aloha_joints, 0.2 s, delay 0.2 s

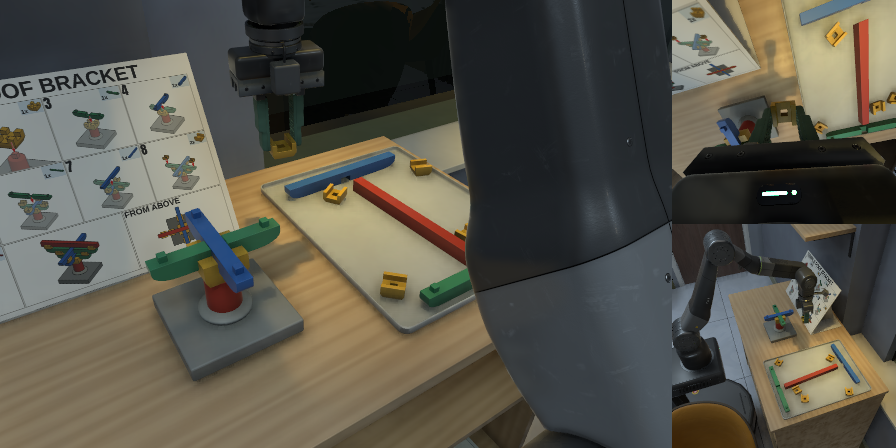R joints 0 38 72 0 69 10, 611 -64 195, 1 -1 -100, -18 -98 0, 33. Torso joints 405. Base. Camera 49 217 488, 68 -46 -57, -55 -84 2
[-0.004, 0.671, 1.262, -0.006, 1.199, 0.182, 0.30, 0.405, 0.000, 0.000, 0.000]

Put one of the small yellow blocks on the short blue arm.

[-0.181, 0.630, 1.336, -0.003, 1.172, 0.226, 0.21, 0.405, 0.000, 0.000, 0.000]
